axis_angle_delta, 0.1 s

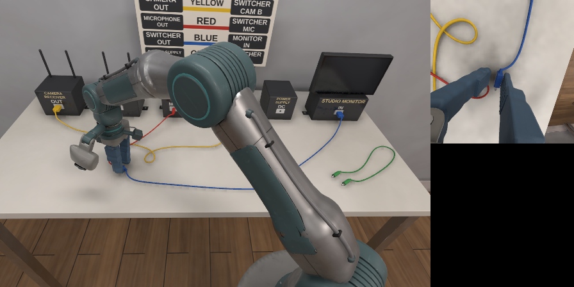R 224 604 20, -9 -1 -100, -99 -6 9, 24. Base. Camera -204 184 637, 71 19 -68, 31 -95 5

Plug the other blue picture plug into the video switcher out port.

position: 0.0 0.0 -0.3; rotation: 0.07 -0.11 -0.99 0.2
base: 0.0 0.0 0.0
